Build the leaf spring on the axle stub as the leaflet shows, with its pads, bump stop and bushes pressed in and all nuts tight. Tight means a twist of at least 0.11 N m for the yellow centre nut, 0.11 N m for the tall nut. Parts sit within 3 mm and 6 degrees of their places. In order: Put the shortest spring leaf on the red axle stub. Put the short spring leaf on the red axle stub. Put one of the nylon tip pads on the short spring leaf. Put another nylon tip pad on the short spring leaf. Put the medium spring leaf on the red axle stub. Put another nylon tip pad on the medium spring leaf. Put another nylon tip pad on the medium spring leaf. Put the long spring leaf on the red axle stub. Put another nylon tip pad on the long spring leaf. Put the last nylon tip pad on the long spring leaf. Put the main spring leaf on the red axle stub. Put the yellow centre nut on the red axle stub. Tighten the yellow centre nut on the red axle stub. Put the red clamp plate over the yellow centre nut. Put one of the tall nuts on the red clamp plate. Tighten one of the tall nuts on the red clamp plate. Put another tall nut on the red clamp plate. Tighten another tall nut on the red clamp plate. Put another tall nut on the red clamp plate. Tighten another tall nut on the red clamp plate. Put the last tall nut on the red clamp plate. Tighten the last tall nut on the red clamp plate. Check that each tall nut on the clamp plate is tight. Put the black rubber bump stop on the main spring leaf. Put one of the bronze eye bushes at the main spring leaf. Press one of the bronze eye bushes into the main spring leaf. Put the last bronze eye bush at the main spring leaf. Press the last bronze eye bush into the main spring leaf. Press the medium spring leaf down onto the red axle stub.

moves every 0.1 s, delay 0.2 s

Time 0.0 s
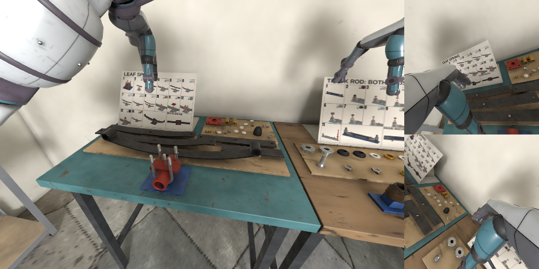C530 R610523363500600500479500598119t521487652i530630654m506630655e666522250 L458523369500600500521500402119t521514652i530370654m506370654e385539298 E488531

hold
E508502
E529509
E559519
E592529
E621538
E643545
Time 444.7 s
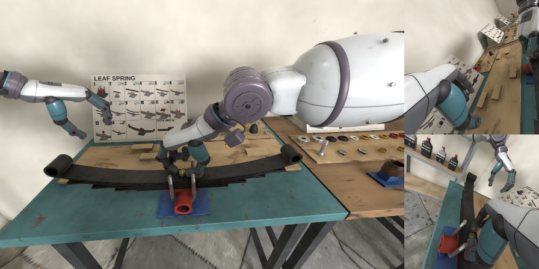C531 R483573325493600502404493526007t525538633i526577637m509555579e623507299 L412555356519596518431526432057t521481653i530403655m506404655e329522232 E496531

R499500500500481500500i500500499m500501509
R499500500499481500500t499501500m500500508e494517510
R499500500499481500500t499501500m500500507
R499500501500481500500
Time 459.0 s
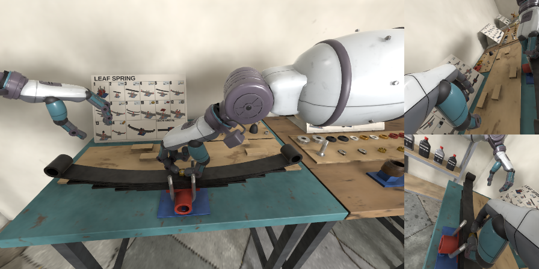C531 R482573325493600502405493530004t525540633i526575636m508556578e623504298 L412555356519597518431526432057t521481653i530403655m506404655e329522232 E496531

Ri500500499m500499510
R500500500500499500500m500500507
R500501500500492500500m500500505
R499501501500485500500m500500503
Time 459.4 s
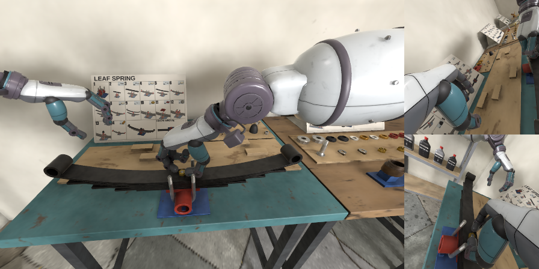C531 R483573325493600502405493530006t524539633i526577635m509554588e623504298 L412555356519597518431526432057t521481653i530403655m506404655e329522232 E496531

R500501501500482499500m500500502
R500500501500481500500e496516508
R499499501500481500500m500500501
R498500500500481500500
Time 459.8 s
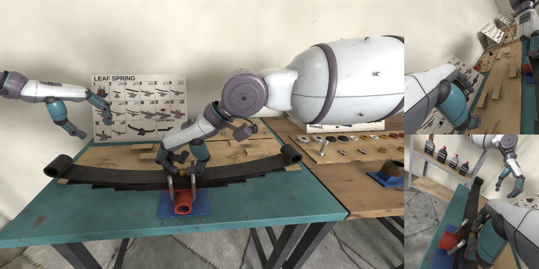C531 R482573325493600501401493510005t524540633i526577635m509554592e623509300 L412555356519597518431526432057t521481653i530403655m506404655e329522232 E496531

R498500500499481500500
R499501501499481500500e489516512
R500501502500481500500
R499500501500482500500
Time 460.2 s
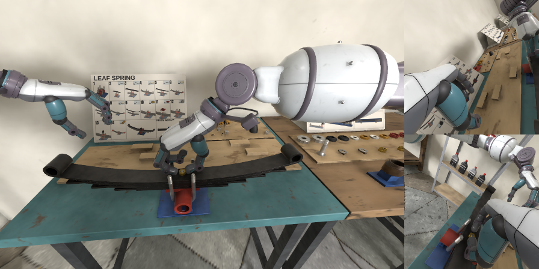C531 R482572325493600499402493482006t525539633i526577635m509554592e620516304 L412554356519597518431526432057t521481653i530403655m506404655e329522232 E496531

R499500500499489499500
hold
Rt499500500
R500500500500500500500
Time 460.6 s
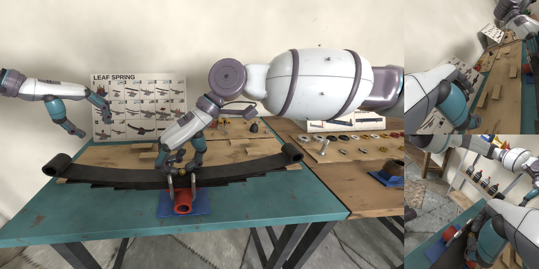C531 R482572325494600497408493462006t525539633i526577635m509554592e616520308 L412554356519597518431526432057t521481653i530403655m506404655e329522232 E496531

hold
Ri500498500
Ri501495500
hold
Ri501495500
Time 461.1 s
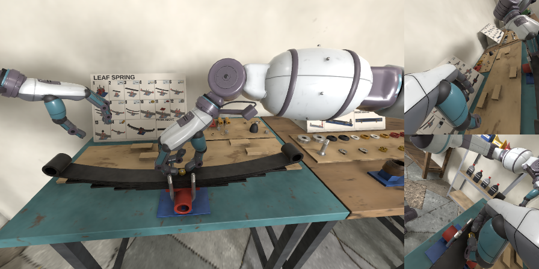C531 R482572325494600497408493462005t524539633i526576635m509554592e616520309 L412554356519597518431526432057t521481653i530403655m506404655e329522232 E496531

Rt500504498i500497498
Rt500506497i500496497m500500497
Rt500504498i500498498
Rm500500497
R500500500500501500500t500504499i501496498m500500498
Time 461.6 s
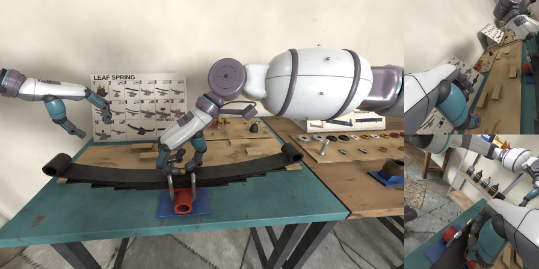C531 R482572325494600497408493462003t524540633i527574635m509554591e616520309 L412554356519596518431526432057t521481653i530403655m506404655e329522232 E496531

R500501500500507500500i501495498m500500498
R500501500500515500500t500505499m500500498e509487491
R501501500500518500500t501506498i501494497m500500498 Le500499500
R501500500500519500500m500500498e510482488
